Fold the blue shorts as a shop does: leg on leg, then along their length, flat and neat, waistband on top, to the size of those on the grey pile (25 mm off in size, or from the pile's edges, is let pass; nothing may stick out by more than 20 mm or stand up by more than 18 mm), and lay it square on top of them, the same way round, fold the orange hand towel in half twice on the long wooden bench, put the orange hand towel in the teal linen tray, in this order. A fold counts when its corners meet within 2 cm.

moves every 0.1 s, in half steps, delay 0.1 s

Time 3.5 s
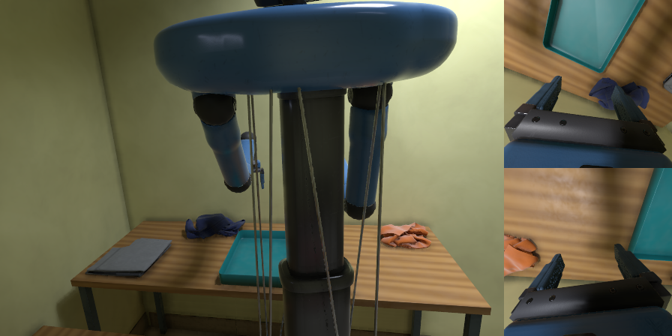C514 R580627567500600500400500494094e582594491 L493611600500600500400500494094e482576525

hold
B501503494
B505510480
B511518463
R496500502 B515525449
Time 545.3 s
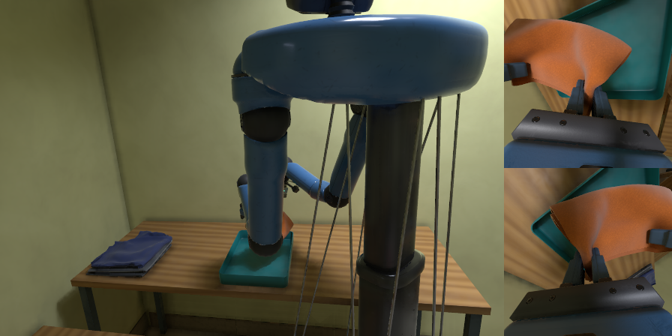C514 R515637582472594482451470418018e573597526 L494637550506594533444531423019e503601454

R473498492503480500500 L495498481498480503506
R473500492501482498500 L496500482497480500500
R472506491501482498500 L498506483497480500500
R473514492504480498500 L498512483497480500500
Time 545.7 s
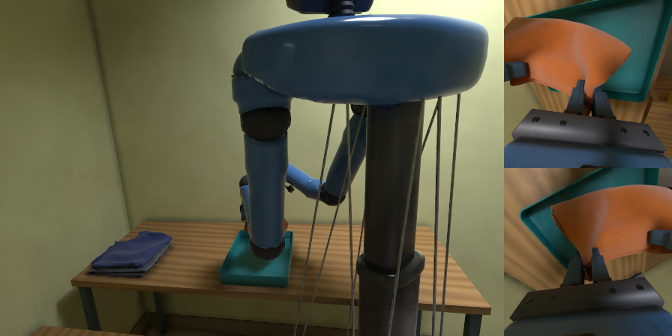C514 R509637580476595479463471412018e569596529 L493637546500595532456529415018e504601451

R473518492506480499500 L500518484497480500506
R475522490504482501506 L498524483496480502506
R476524491503482500500 L498526483496480502500
R478524496503484500500 L498526486497482500506
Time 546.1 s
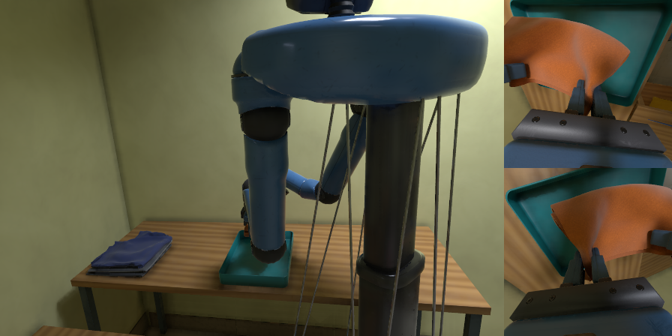C514 R503642578480596479476474406018e565594529 L492642542495596529470526408017e505602448

R481522495503486500500 L500524490497486500500
R487516497503490500500 L499518494499490502506
R491510498503494500500 L498512496500494500500
hold
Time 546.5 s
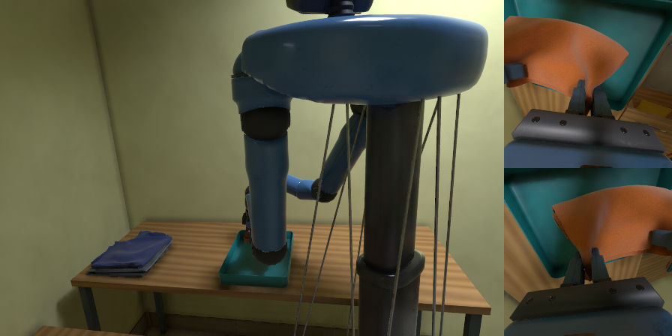C514 R499646577482596478486476404018e562593530 L492646540491596527479524405016e505602446

R500500500500498500500 L501500498500498500500
L501498498
hold
hold
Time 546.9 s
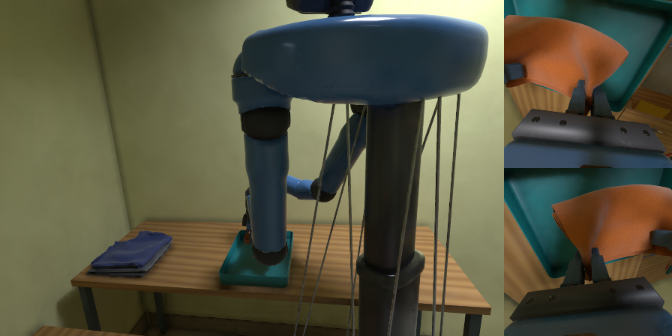C514 R498647577483596478488476404018e562592531 L492647540491596526481524405016e505602446

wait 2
R501504498 L500504500
R501516498e500518500 L500518500e499518502
R500532500e500536500 L500532500e499536502
R500542500e500544500 L500540500e500544500
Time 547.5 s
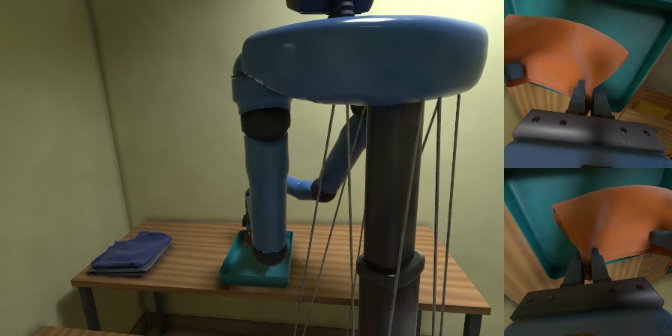C514 R498649577483596478488476404018e562594530 L492649540491596526481524405016e505604446

R499538502e500540500 L500536500e500540500
R500526500e500530500 L501526498e500530500
L501510498
hold
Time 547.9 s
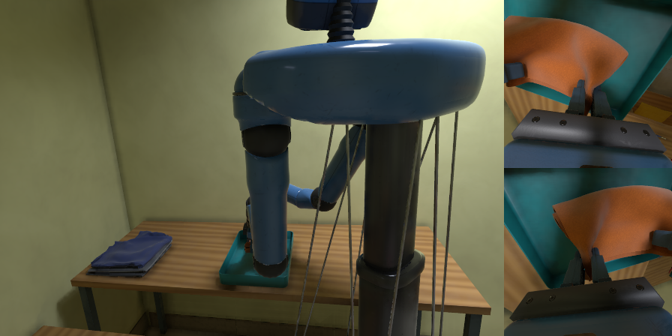C514 R498657577483596478488476404018e562602530 L492657540491596526481524405016e505612446

hold
hold
R499502502 L498504499
R497506500498500499500 L497508500
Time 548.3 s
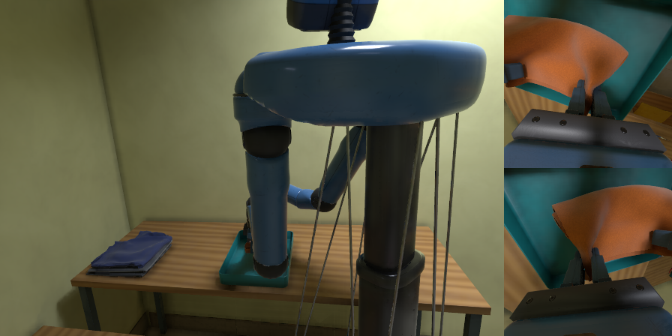C514 R498657577483596478488476404018e562603530 L492657540491596526481524405016e505612446

R496514499 L494512501501500498500
R496520499497500498500 L494518501504500495500
R493524499495500496500 L493524499502500494500
R492526501495498496500 L490526500502502494500
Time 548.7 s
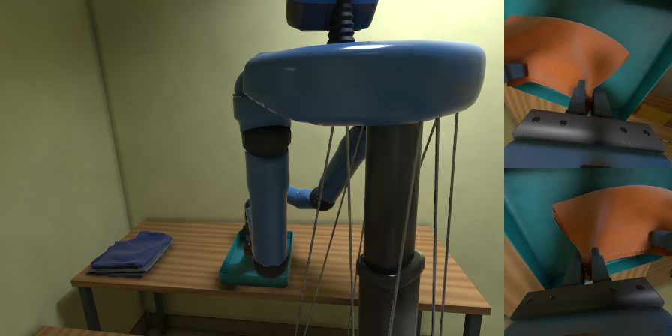C514 R497660577484596477487475404018e561602532 L491660540492596527481526405016e505612445

R490526500497498495500 L487526500502502494500
R490526500498500493500 L487526500502500494500
R486524502498500493500 L487524500501500493500
R486522502498500493500 L486522502501500493500
